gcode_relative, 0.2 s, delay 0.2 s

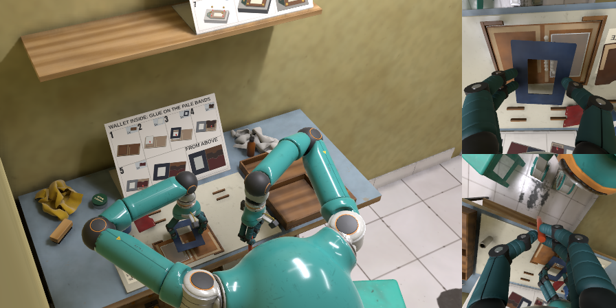R 271 -30 152, 0 0 -100, -45 89 0, 2, tips 0 -10 145, 12 9 146, -12 11 147. L 440 112 64, 2 -1 -100, 9 100 -1, 71, tips 0 46 146, 12 -42 147, -12 -42 147. Base. Camera -651 581 1524, 64 -36 -68, -46 -89 4

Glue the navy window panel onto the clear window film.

T1 G91 G1 X0.0 Y0.0 Z0.0 A0.0 B0.0 C0.0 S0.0
T2 G91 G1 X-6.7 Y14.3 Z-10.0 A0.2 B0.2 C1.5 S56.0
